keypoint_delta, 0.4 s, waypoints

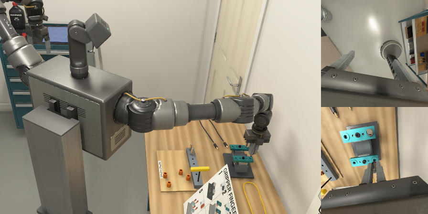R 515 1054 1181, 0 100 0, 100 0 9, 11. L -576 756 1560, 0 100 0, 87 0 -48, 110. Base. Camera 1201, 4 57 82, 100 -6 0

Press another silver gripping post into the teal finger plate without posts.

R500523500511500501490500499 L500500500 B500500500
